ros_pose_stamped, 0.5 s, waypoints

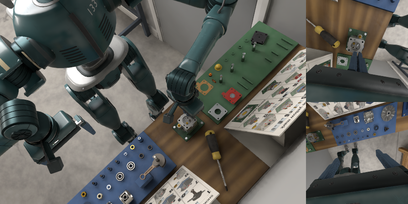R 348 -230 298, 0 0 -100, 0 -100 0, 110. L 432 86 103, 0 1 -100, -100 0 0, 3. Base. Camera 692 -94 888, -42 14 -89, 66 72 -20
right_pose: {position: {x: 0.3480, y: -0.2299, z: 0.2977}, orientation: {x: -1.000, y: 0.001, z: 0.000, w: 0.000}}
right_gripper: {position: 0.1100}
left_pose: {position: {x: 0.4320, y: 0.0858, z: 0.1031}, orientation: {x: -0.708, y: 0.706, z: 0.003, w: 0.001}}
left_gripper: {position: 0.0034}
base: {forward: 0.0000, left: 0.0000, turn_left: 0.000}

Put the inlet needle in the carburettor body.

right_pose: {position: {x: 0.3478, y: -0.2294, z: 0.2979}, orientation: {x: -1.000, y: 0.001, z: 0.000, w: 0.001}}
left_pose: {position: {x: 0.4333, y: 0.0750, z: 0.0871}, orientation: {x: -0.708, y: 0.706, z: 0.001, w: 0.000}}
left_gripper: {position: 0.0000}
base: {forward: -0.0001, left: 0.0001, turn_left: 0.000}
